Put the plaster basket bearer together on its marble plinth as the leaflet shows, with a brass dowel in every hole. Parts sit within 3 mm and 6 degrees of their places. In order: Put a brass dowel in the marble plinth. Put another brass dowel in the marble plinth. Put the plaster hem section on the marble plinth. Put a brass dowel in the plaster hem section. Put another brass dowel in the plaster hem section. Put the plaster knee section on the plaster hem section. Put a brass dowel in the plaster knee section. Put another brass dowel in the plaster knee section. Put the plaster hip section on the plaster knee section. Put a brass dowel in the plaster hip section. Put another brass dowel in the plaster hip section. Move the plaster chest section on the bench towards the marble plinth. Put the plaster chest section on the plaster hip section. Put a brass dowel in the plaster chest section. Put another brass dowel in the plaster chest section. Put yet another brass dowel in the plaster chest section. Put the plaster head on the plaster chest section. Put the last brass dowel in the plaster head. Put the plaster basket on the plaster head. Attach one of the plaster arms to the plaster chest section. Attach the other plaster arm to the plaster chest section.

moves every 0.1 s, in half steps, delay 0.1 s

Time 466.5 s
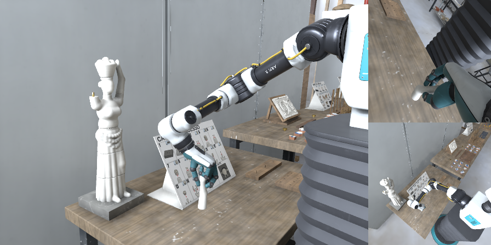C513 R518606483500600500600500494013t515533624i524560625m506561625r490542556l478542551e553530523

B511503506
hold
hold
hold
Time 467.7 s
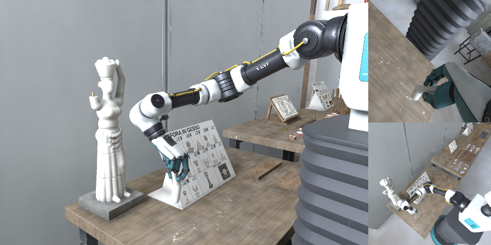C513 R494594473500600506588502452013t515533624i524560625m506561625r490542556l478542551e539527511

R415426489504560502500
R416426491504560502500
R418426497504560504500
R420428499504560504500
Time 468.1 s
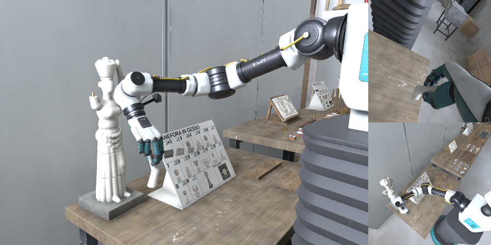C513 R476579470503600508560505420013t515533624i524560625m506561625r490542556l478542551e533523506

R422428503506560504500
R426428503506560504500
R428426506506560504500
R431426508506560504500
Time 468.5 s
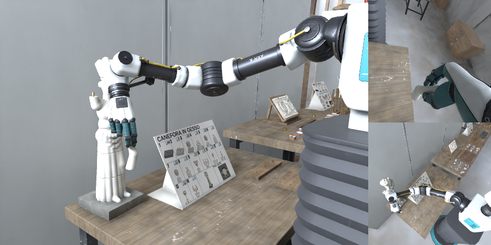C513 R459565471505599510520509402013t515533624i524560625m506561625r490542556l478542551e527519501

R437426510504558504500
R439422510504560504500
R443418511502560506500
R447414511502560506500
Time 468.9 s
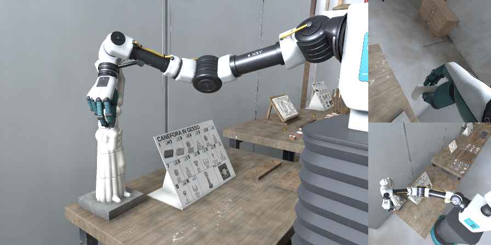C513 R446552473507599510483511402013t515533624i524560625m506561625r490542556l478542551e522515495

R453412515502558506500t503516495m499490496r500501499
R457412517502560506500
R461414522500560508500
R466418528500560508500
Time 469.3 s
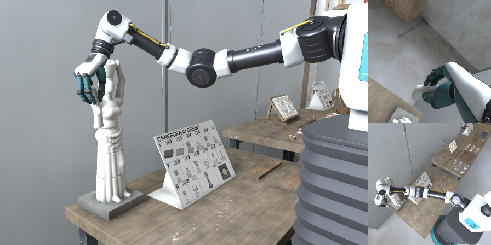C513 R433533476507600507439510422013t516532624i524560625m506561625r490543556l478542551e517510489

R470422536500560506500
R475430543498560506500
R481438549498558506500
R486446557500558504500
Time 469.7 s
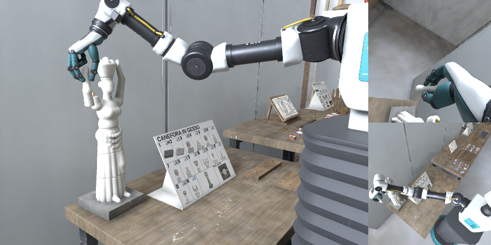C513 R426517483505600502411506454013t517532624i524559625m506560625r490543556l478542551e514504484

R492452562500560504500
R496460564500560504500t500516495m500492497
R500466566502558504500
R504474564502554502500
